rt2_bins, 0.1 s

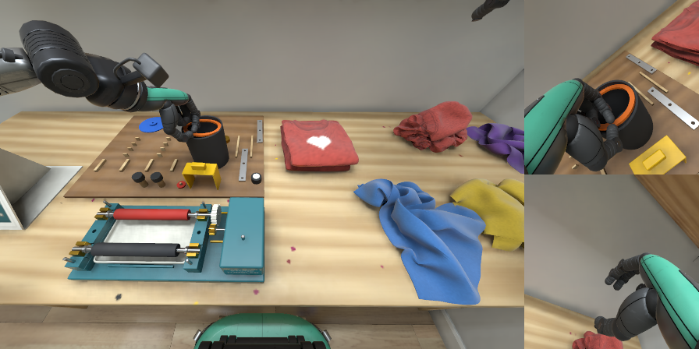R 572 -322 353, 49 -9 -87, 85 -16 50, 48, tips 15 15 125, 24 78 126, 6 79 126, -10 40 66, -21 39 59. L 536 161 120, 2 -18 -98, -97 25 -6, 0, tips 18 -36 106, 19 -53 109, 6 -44 65, -10 -42 58, -22 -41 52. Base. Head 0 34. Camera 201 0 373, 65 0 -76, 0 -100 0

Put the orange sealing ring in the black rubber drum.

0 128 128 128 128 128 128 127 128 128 128 128 128 128 128 128 128 128 128 128 128 128 128 128 128 128 128 128 128 254 128 128 128 128 128 128 128 128 128 128 128 128 128 128 128 128 128 128 128 128
